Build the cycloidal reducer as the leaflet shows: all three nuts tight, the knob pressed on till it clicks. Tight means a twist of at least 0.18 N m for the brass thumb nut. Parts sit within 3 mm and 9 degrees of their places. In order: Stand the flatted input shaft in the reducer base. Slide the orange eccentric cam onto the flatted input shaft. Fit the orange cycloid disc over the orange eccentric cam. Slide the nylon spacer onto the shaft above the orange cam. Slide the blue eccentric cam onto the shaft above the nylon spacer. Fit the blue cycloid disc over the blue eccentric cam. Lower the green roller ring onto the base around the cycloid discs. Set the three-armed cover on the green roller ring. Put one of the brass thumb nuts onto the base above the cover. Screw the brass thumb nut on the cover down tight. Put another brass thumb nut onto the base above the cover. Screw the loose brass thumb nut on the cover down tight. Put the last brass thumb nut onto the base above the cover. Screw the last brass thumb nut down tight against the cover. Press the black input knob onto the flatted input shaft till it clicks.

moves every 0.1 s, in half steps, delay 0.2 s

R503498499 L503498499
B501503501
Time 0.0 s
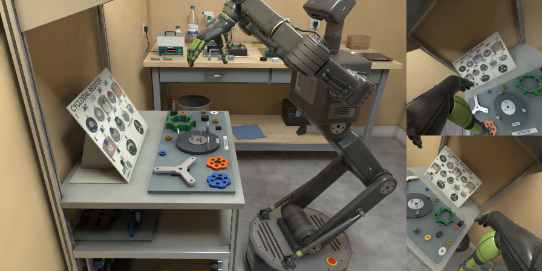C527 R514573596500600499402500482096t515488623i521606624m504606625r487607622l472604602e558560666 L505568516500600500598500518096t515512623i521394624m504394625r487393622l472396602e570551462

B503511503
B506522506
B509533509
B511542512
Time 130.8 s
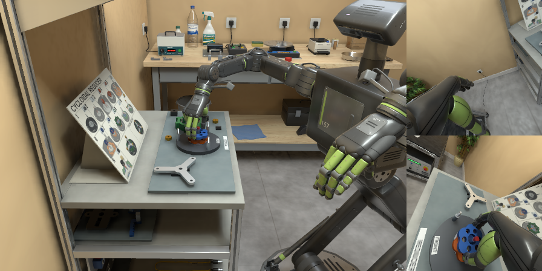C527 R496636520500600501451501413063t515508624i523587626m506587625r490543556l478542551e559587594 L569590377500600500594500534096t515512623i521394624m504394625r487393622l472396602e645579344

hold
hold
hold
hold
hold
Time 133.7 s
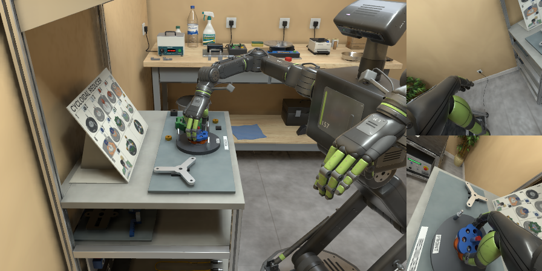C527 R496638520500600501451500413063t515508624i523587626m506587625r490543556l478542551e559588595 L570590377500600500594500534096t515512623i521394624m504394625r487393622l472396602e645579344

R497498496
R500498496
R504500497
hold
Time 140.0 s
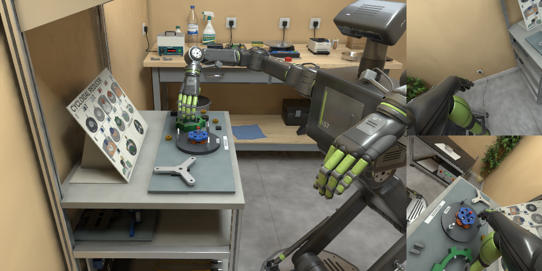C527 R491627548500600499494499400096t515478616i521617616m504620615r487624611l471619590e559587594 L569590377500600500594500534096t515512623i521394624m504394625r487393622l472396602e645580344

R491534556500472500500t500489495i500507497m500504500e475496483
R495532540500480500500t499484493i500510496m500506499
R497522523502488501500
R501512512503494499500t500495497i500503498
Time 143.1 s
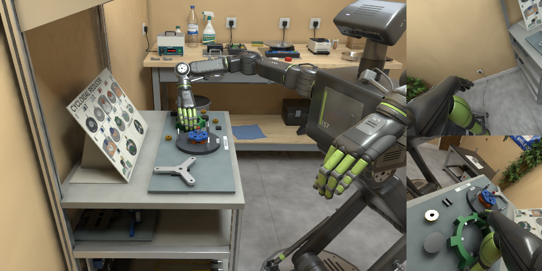C527 R487646563500600500519500402096t515475615i521618616m504618619r487621613l471617592e551589590 L569590377500600500594500534096t515512623i521394624m504394625r487393622l472396602e645580344

Rt500496498i500493504m500495503l500495504
Rm500495503l500495504
Ri500501500m500495503l500495503
Rt500506503i500496502m500498500l500493505
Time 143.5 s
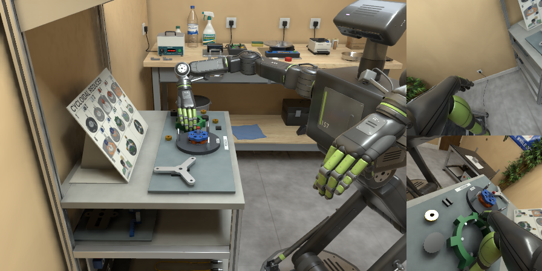C527 R487646563500600500519500402096t515473615i521614620m504612622r487622612l472612597e551589590 L569590377500600500594500534096t515512623i521394624m504394625r487393622l472396602e645580344

Rt500520508i500488504m500495500r500498501
Rt501532510i500481506m500491501r500497502
Rt502533508i499479505m500489501r500496502
Rt502533507i499477506m500485503r501496502l500498501
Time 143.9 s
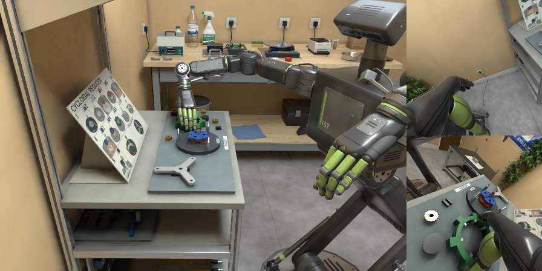C527 R487646563500600500519500402096t515479618i521612621m504610623r487621613l472605602e551589590 L569590377500600501594500534096t515512623i521394624m504394625r487393622l472396602e645580344

Rt502533506r501495502
hold
hold
hold
hold
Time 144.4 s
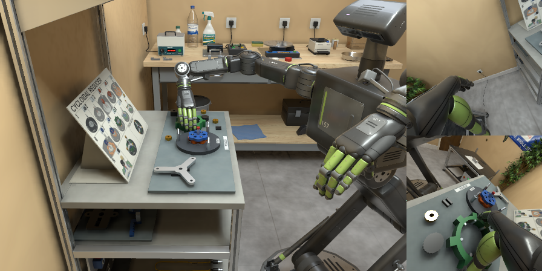C527 R487646563500600500519500402096t515482619i521611621m504610624r487620613l472603603e551589590 L569590377500600500594500534096t515512623i521394624m504394625r487393622l472396602e645580344

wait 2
R502492501t500531506i499476506m501484502
R503482499
R504462493
R504444484499502502500
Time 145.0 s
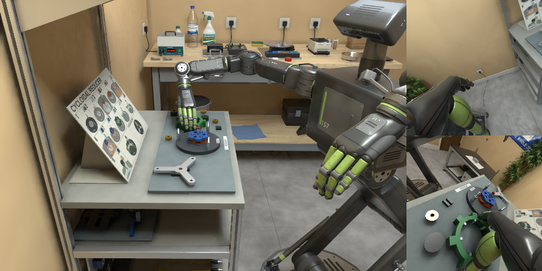C527 R487645563500600501519500402096t517481620i522611621m504610624r487619613l472603603e552589590 L569590377500600500594500534096t515512623i521394624m504394625r487393622l472396602e645580344

R508434472499504502500t498531505i498476506
R511432458500506500500
R515438442500508500500
R519448429500508500500
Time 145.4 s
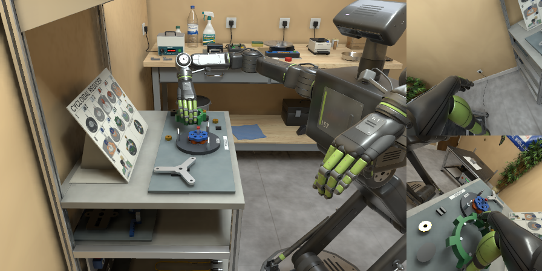C527 R488633558500600500516500401096t517481620i522611621m504610624r487619613l472603603e553587591 L569590377500600500594500534096t515512623i521394624m504394625r487393622l472396602e645580344

R520462423500510500500t497530505e506486501
R520472418499510502500
R522478415497510501500
R521486416498510499500t496530505r501495502
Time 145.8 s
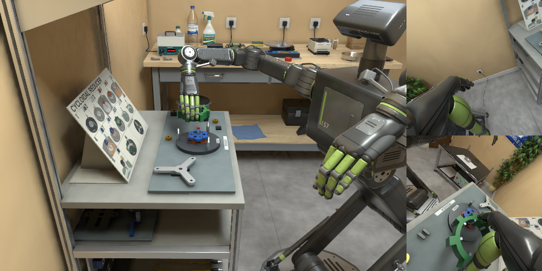C527 R492625541499600501509501400096t516481620i521611621m504610624r487619613l472603603e555585592 L569590377500600500594500534096t515512623i521394624m504394625r487393622l472396602e645580344

R520502427500510500500
R517516441499508502500
R511528463497504501500t496529505i498475506m502484502r502495502
R508534481498502499500
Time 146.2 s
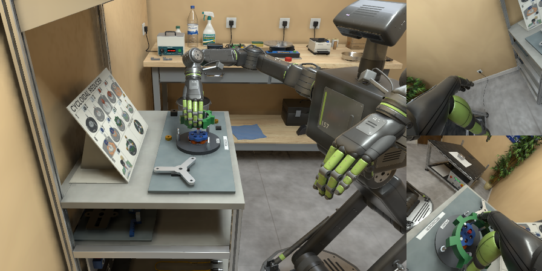C527 R496625525499600501502501400096t516481620i521611621m504610624r487619613l472603603e553585591 L569590377500600500594500534096t515512623i521394624m504394625r487393622l472396602e645580344

R503530495
R503518499
R502508501
hold
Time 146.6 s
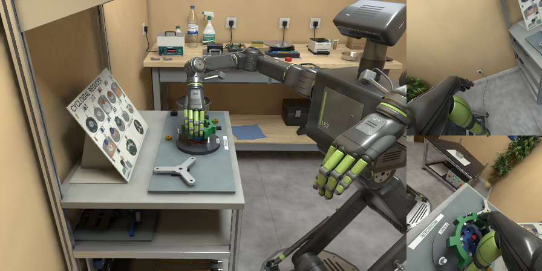C527 R497632522500600500501500400096t515481620i522611621m504610624r488619613l472603603e553586590 L569590377500600500594500534096t515512623i521394624m504394625r487393622l472396602e645580344

Rt496528505
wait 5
Rt498527505i498475506r501494503
hold
hold
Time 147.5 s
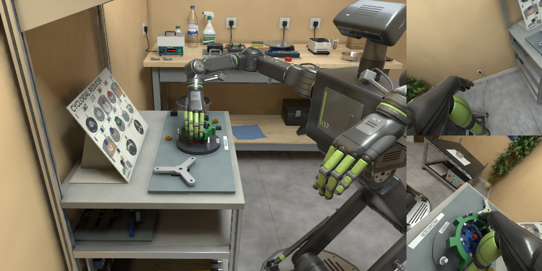C527 R497633522500600500501500400096t514481620i522611621m504610624r488619613l472603603e553586591 L569590377500600500594500534096t515512623i521394624m504394625r487393622l472396602e645580344

R501496498
R501498498499502497500m501484502r501493503
R500502500500504496500
R500506500
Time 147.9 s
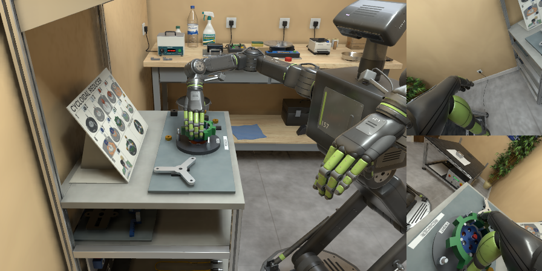C527 R497633522500600500501500400096t514481619i522611621m504610624r488619614l472603603e553586590 L569590377500600500594500534096t515512623i521394624m504394625r487393622l472396602e645580344

R501506498t499526505
R503506499
R503506499
R503506499
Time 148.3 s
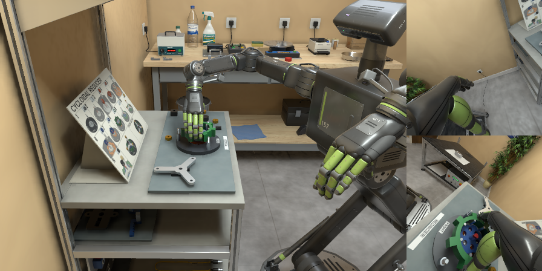C527 R496635522502600500499500400096t515481620i522611622m504609624r487619614l472603603e552587590 L569590377500600500594500534096t515512623i521394624m504394625r487393622l472396602e645580344

R503506499498500499500
R502506501
R502506501
R503506499
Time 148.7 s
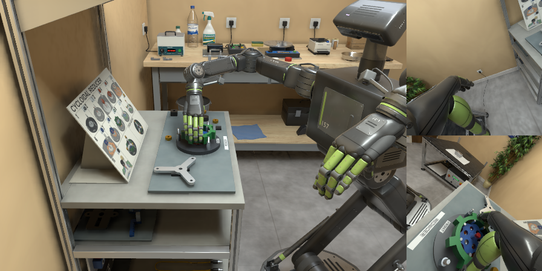C527 R497637522503600499499499400096t516481620i522611622m504609624r487619614l472603603e552587590 L569590377500600500594500534096t515512623i521394624m504394625r487393622l472396602e645580344

R503506499
R503506499
R503506499
R503506499t497526505i497474506r501493503
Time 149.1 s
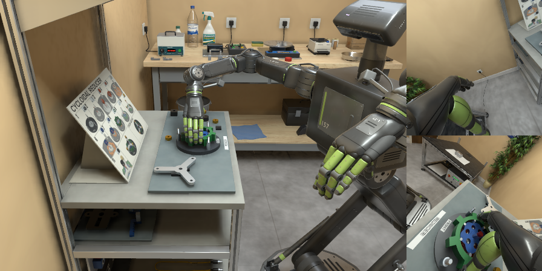C527 R497640522503600499499499400096t516481620i522611622m504609624r487619614l472603603e552588590 L569590377500600500594500534096t515512623i521394624m504394625r487393622l472396602e645580344

R503506499
R503508499
R503506499
R503496499
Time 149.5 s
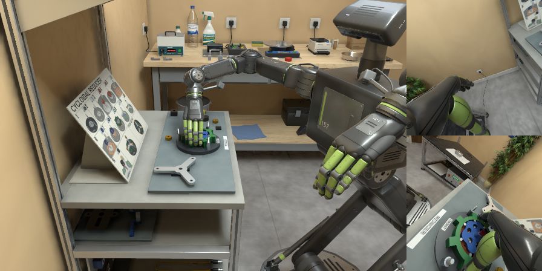C527 R497642522502600499499499400096t516480619i521610622m504609624r487618614l472603603e552588590 L569590377500600500594500534096t515512623i521394624m504394625r487393622l472396602e645580344

hold
R500496500
Rt496526505m502484502r502493503
hold
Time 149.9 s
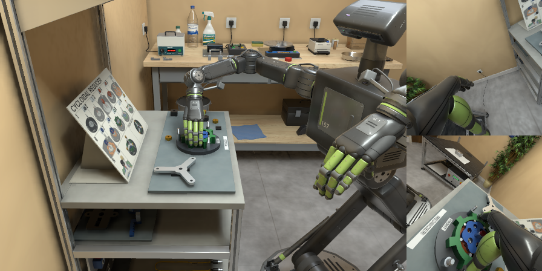C527 R497642522503600499499499400096t516480619i521610622m504609624r487618615l472603603e552588590 L569590377500600500594500534096t515512623i521394624m504394625r487393622l472396602e645580344

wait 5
R503498499t498521505i498480505m502488502r502495502
Rt499506502i499494502m501496501r501498501
Rt500499499i500501499m500501499r500501499l500501499
Rt500497498i500503498m500503498r500503498l500503498
Rt501496497i500504497m500505497r500504497l500506497
Rt500492494i500509494m500511492r500509492l500511492
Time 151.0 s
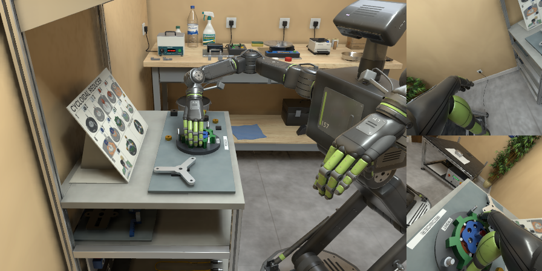C527 R497642522503600499499499400096t516478618i521613620m504611624r487620613l472604602e552588590 L569590377500600500594500534096t515512623i521394624m504394625r487393622l472396602e645580344

R500498500t497493495i500507495m500509493r500505496l500510493
Rt499499499m500505496r500499500l500507494
R502498501r500494505l500504497
R502490501
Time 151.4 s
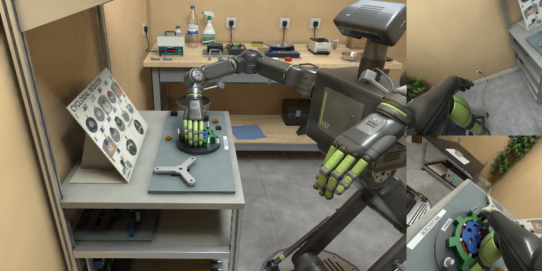C527 R497642522503600499499499400096t514471613i521621615m504621616r487626609l472616594e552588590 L569590377500600500594500534096t515512623i521394624m504394625r487393622l472396602e645580344

R502480501t500501500
R502464501501500503500i500499501
R502450501
R501444498501500503500
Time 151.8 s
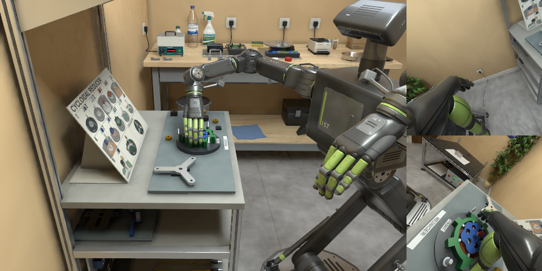C527 R497637522502600499499499400096t515473614i521621615m504621616r487621613l472617593e553588590 L569590377500600500594500534096t515512623i521394624m504394625r487393622l472396602e645580344

R501446498501500503500
R502460501
R502474501
R500486500
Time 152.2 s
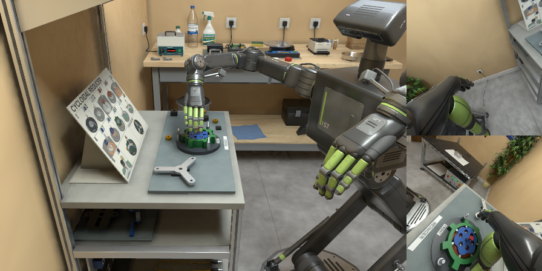C527 R497627522500600500499500400096t515473614i521620615m504621616r487621613l472617593e553586590 L569590377500600500594500534096t515512623i521394624m504394625r487393622l472396602e645580344

hold
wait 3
Rt500503503i501496503m501498502r500491503l500499500
Rt501508506i502491507m502493505r500457504l501480512
Rt499512507i502486508m502489507r502427479l504444508
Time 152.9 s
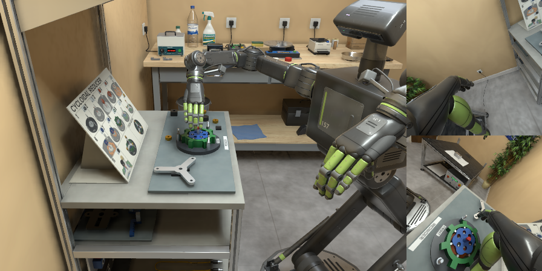C527 R497625522500600500499500400096t515473614i521620616m504621616r487621613l472616593e552586590 L569590377500600500594500534096t515512623i521394624m504394625r487393622l472396602e645580344

Rt501511506i501489506m502488507r503436454l506430479
Rm501492504r503467457l505449453
Rt500503502r501493478l503483460
hold
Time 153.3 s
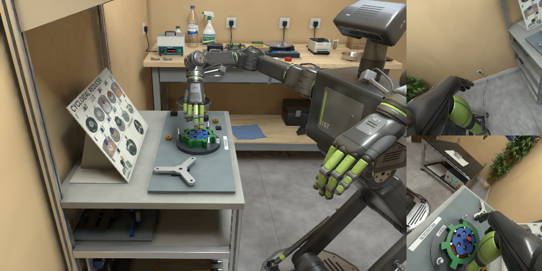C527 R497625522500600500499500400096t515486622i523606624m506609625r490543582l477545589e552586590 L569590377500600500594500534096t515512623i521394624m504394625r487393622l472396602e645580344

Rr501500498
R501496498499502502500t500512502i500486501m500488500r500500496l501500498
R501494494499506502500t500514502
R498494487500516500500t500514501i500488500m500488500l500500499
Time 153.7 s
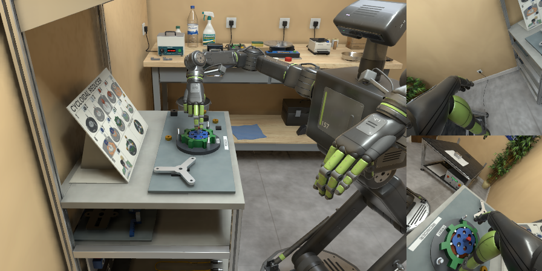C527 R497625522500600500499500400096t515488623i523605625m506606625r490540570l479539561e553586590 L569590377500600500594500534096t515512623i521394624m504394625r487393622l472396602e645580344

R495494479500530500500i500489500m500488500
R493496469500544500500i500488500m500488500
R491498461502554501500t500503498i500489500m500488500
R488502458502558501500t500509500i500495500m500490500
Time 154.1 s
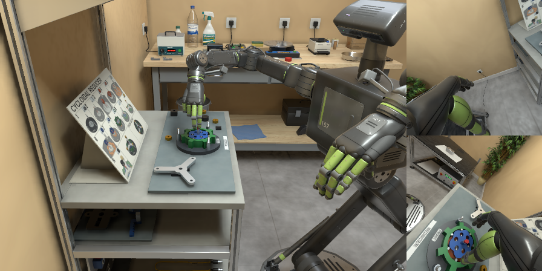C527 R496624518500600500482500402067t515505625i523585626m506588625r490540567l479539559e553586591 L569590377500600500594500534096t515512623i521394624m504394625r487393622l472396602e645580344

R489502456499562502500t500511500i500496500m500495500e489484490
R490502454499562502500t500501500i500499500m500499500e484480487
R490502454499562502500t500508499i500493499m500495499r500501498l500500499e472484476
R489506456499564502500t500504500i500499500m500498500r500500499l501500500
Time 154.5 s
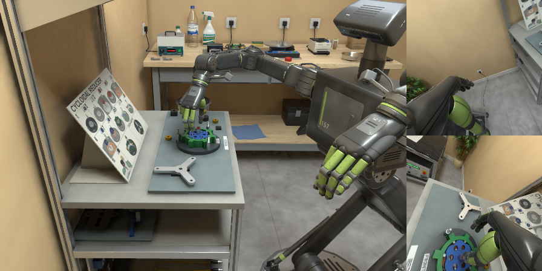C527 R493625509500600500441500419049t515513625i523577626m506577625r490540567l478539559e550583589 L569590377500600500594500534096t515512623i521394624m504394625r487393622l472396602e645580344

R489508456499564502500t500505500
R487512455500562500500t500509499i500497499m500496499
R487516455500562500500t500501500i500501500m500501500
R489520456499564502500
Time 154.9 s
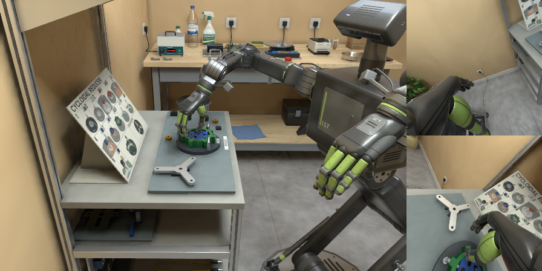C527 R491627499500600500411500455042t515518624i523575625m506575625r490540566l479539559e541579579 L569590377500600500594500534096t515512623i521394624m504394625r487393622l472396602e645580344

R489524456499564502500e444486417
R489524456499562502500e447488407
R489526456500562500500e452496402
R490526459500558500500e461498403
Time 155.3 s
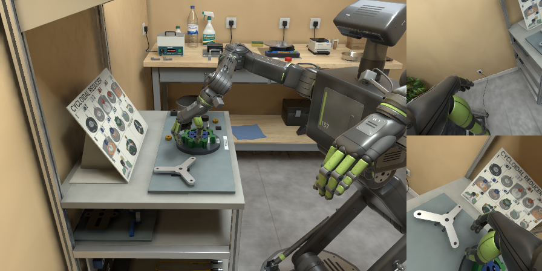C527 R488632489500600500400500502042t515519624i523575625m506576625r490540566l479539559e529577561 L569590377500600500594500534096t515512623i521394624m504394625r487393622l472396602e645580344

R492522464502552501500e470504414
R494514472501540503500
R498510483499526502500
R499504493500514500500
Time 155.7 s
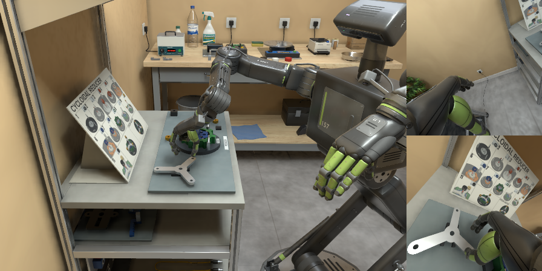C527 R485638480500600500409500542042t515519624i523575625m506576625r490540566l479539559e522578543 L569590376500600501594500534096t515512623i521394624m504394625r487393622l472396602e645580344

R500500500500506500500
R501500503
hold
hold
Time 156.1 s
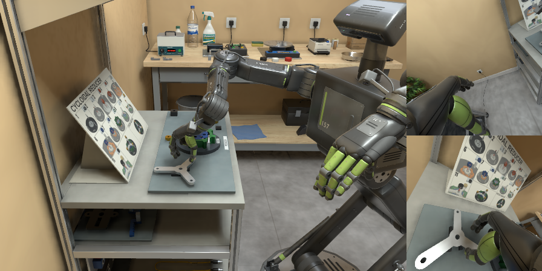C527 R485639478500600500414500551042t515519624i523575625m506576625r490540566l479539559e521578540 L569590377500600501594500534096t515512623i521394624m504394625r487393622l472396602e645580344

hold
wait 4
R502498505
hold
hold
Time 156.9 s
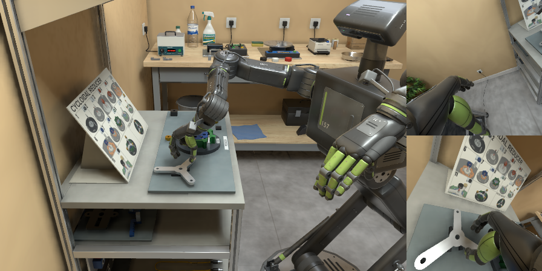C527 R485639478500600500414500551042t515519624i523575625m506576625r490540566l479539559e521578540 L569590376500600501594500534096t515512623i521394624m504394625r487393622l472396602e645580344

hold
R504502502
R508508502
R510516503
R510520503
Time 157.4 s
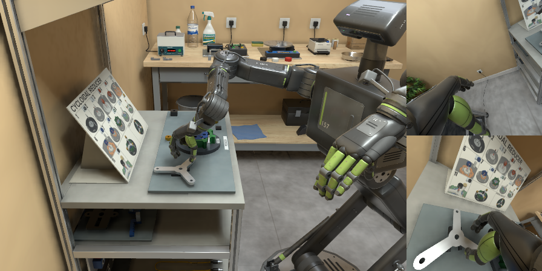C527 R485640478500600500414500551042t515519624i523575625m506576625r490540566l479539559e521579540 L569590376500600501594500534096t515512623i521394624m504394625r487393622l472396602e645580344

R506520501498500499500
R504520502
R501516503
R501510503
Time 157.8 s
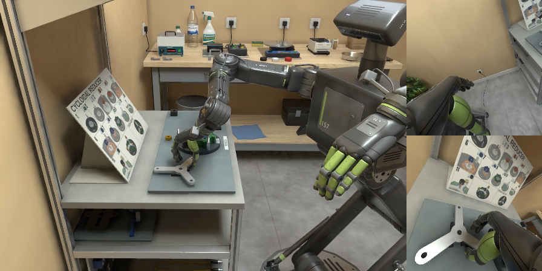C527 R487644478500600500414500551042t515519624i523575625m506576625r490540566l479539559e521582540 L569590376500600501594500534096t515512623i521394624m504394625r487393622l472396602e645580344

hold
hold
hold
hold
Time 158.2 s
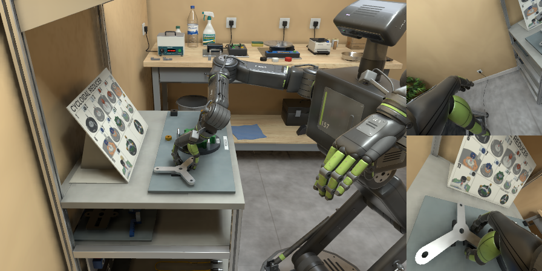C527 R487646479500600500414500551042t515519624i523575625m506576625r490540566l479539559e520582540 L569590376500600501594500534096t515512623i521394624m504394625r487393622l472396602e645580344

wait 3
R500500500t500505500i500495500m500495500
hold
R500498500i500495500m500495500
Rt500504500i500495500m500495500
Rt500504500i500495500m500495500
Rt500504500i500495500m500495500
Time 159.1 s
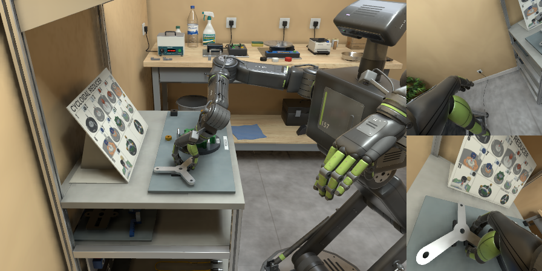C527 R486647478500600500414500551032t515523624i523570625m506570625r490540566l479539559e520582540 L569590376500600501594500534096t515512623i521394624m504394625r487393622l472396602e645580344

Rt500499500i500495500m500495500
Ri500495500m500495500
Ri500494500m500495500
Ri500500499m500495500
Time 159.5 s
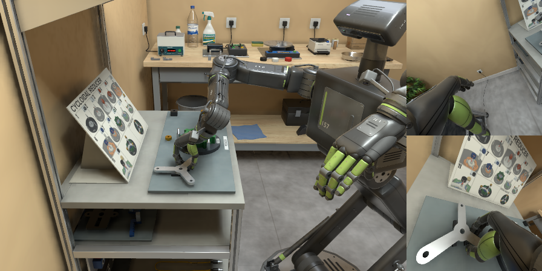C527 R487646478500600500414500551024t515524625i523564626m506564625r490540566l479539559e520582540 L569590376500600501594500534096t515512623i521394624m504394625r487393622l472396602e645580344

Ri500501500m500495500
Rt500503500i500498500m500499500
Rt501512498i499493499m500496498r500500499l500500499
Rt502521494i499489496m499492495r500500497l500500498
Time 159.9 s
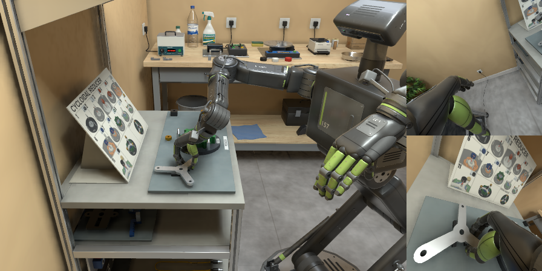C527 R486646478500600500414500551023t515523625i524563626m506559626r490540566l479539559e520582540 L569590376500600501594500534096t515512623i521394624m504394625r487393622l472396602e645580344

Rt502526492i498487495m499489494l501500497
Rr500500497
Ri498487496m499489495r500500497l501501498
Rt502525492r500500497l500500498
Rr500500497l500500498
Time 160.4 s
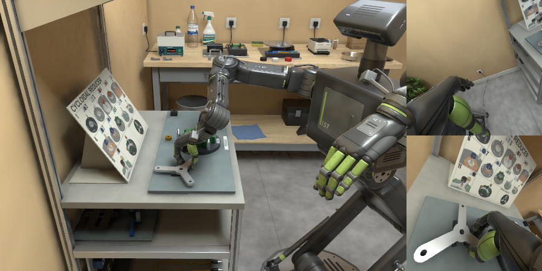C527 R486646478500600500414500551019t515526624i524560625m506559625r490540562l479539556e520582540 L569590376500600501594500534096t515512623i521394624m504394625r487393622l472396602e645580344

hold
Rr500501497l500501498
hold
hold
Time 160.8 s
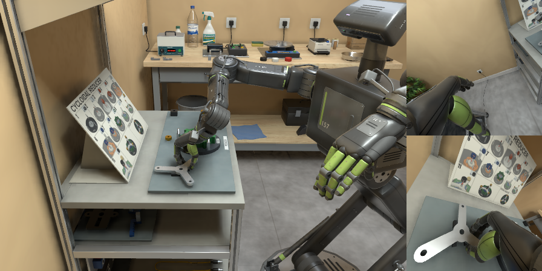C527 R486646478500600500414500551018t515526624i524560626m505559625r490540559l479540553e520582540 L569590376500600501594500534096t515512623i521394624m504394625r487393622l472396602e645580344

R501492503r500501499l500501499
R502482505
R504466514e505478512
R506454523499498502500t502525492m500489495r500501499l500501499
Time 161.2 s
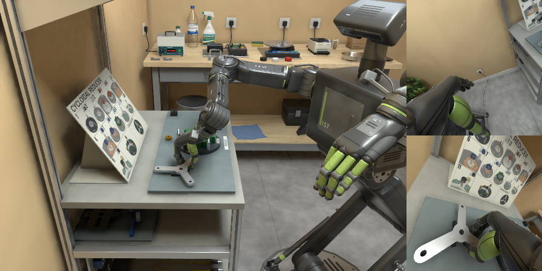C527 R487645478500600500414500551018t515526624i524560626m505559625r490541557l478541552e521582540 L569590376500600501594500534096t515512623i521394624m504394625r487393622l472396602e645580344

R510444541
R513438557497498501500
R516440569i497487495r499501499
R520448578497498501500
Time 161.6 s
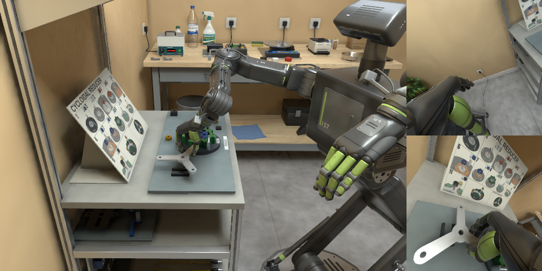C527 R488634486499600499413500549018t515526624i524560626m506559625r490542556l478542551e524576550 L569590376500600501594500534096t515512623i521394624m504394625r487393622l472396602e645580344

R522460584496496503500e545490587
R521472588497496501500
R522482591497496501500
R523488594497498501500
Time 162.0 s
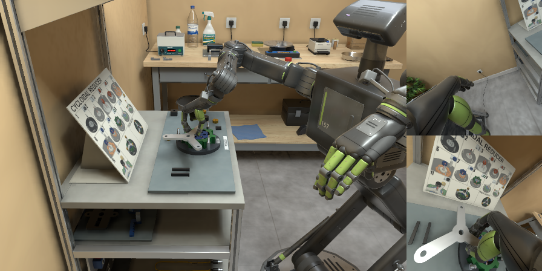C527 R493625504498600497412500547018t515526624i523560626m506559625r490543556l478542551e534574569 L569590377500600501594500534096t515512623i521394624m504394625r487393622l472396602e645580344

R523494589497498501500
R522500579497496501500
R516508560497498501500
R512514542497500501500
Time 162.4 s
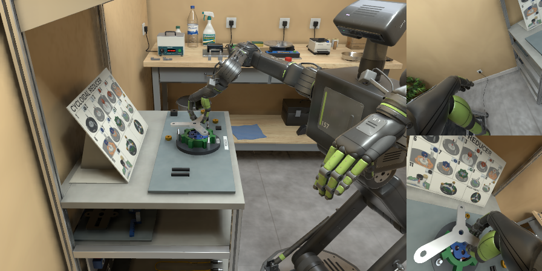C527 R497624524497600494411500545018t515526624i523560626m506559625r490543556l478542551e549581587 L569590377500600501594500534096t515512623i521394624m504394625r487393622l472396602e645580344

R506516523
R503514508
R500508500
hold
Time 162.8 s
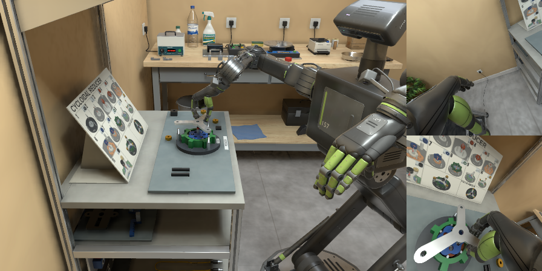C527 R499628530497600493411500545018t515526624i523560626m506559625r490543556l478542551e555584592 L570590377500600501594500534096t515512623i521394624m504394625r487393622l472396602e645580344

hold
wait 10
R501498498t501525492i498486495m500490496
hold
hold
